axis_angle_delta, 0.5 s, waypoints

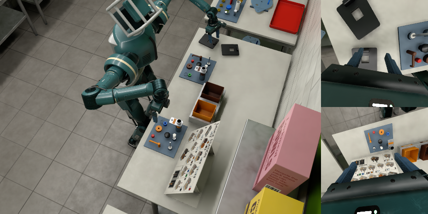R 338 -341 384, 0 0 -100, 0 100 0, 110. L 378 506 97, 24 -11 -96, -40 -92 0, 63. Base. Camera 664 -1018 1679, -22 46 -86, 91 41 -2

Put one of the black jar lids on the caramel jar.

right position: 0.0 0.0 0.0
left position: -0.5 3.6 -3.3; rotation: -0.06 -0.10 0.99 13.4
